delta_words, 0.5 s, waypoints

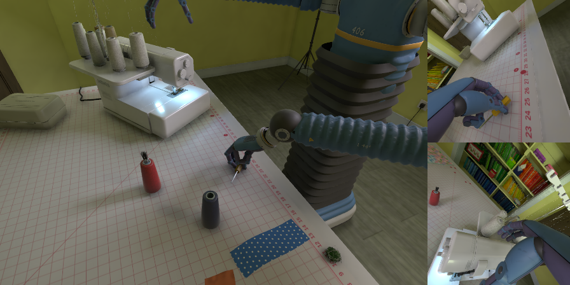R -147 198 926, 0 100 0, -93 0 -38, 116, tips 15 -27 139, 23 111 142, 6 111 142, -11 111 137. L 109 565 569, 0 100 1, 88 0 -48, 15, tips 17 -48 143, 21 -78 143, 7 -77 142, -9 -28 61. Camera 581, 0 63 78, 100 0 0

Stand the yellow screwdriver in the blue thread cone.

R right 0 tipaway 0 L up 11 away 1 close 14t500496499i499503500m498505499r500500500
